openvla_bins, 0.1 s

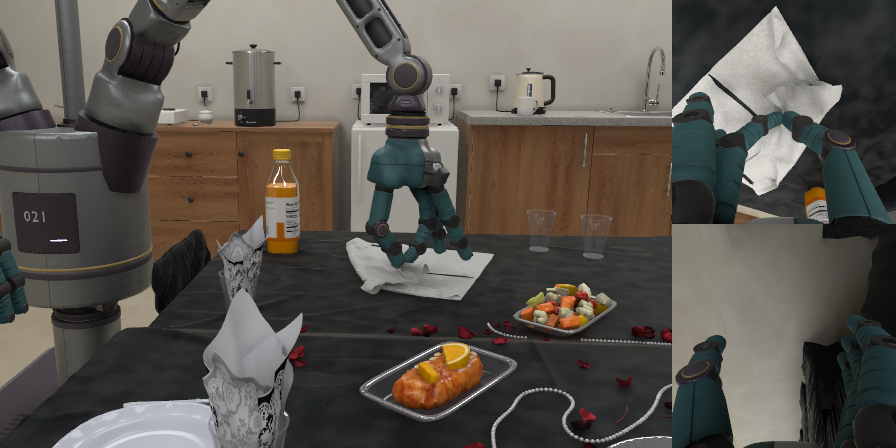R -584 112 934, 0 97 22, 100 2 -7, 202, tips 0 -119 232, 37 116 235, 0 116 235, -37 116 235. L 133 59 1319, -2 98 21, -87 9 -49, 0, tips 0 11 231, 37 -133 229, 0 -11 235, -37 -124 232. Camera 364, 0 -98 -22

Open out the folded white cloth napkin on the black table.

128 128 128 128 128 128 255 128 128 128 128 128 128 128 128 128 128 128 128 122 125 126 128 135 130 0 128 128 128 128 128 128 128 128 128 128 128 128
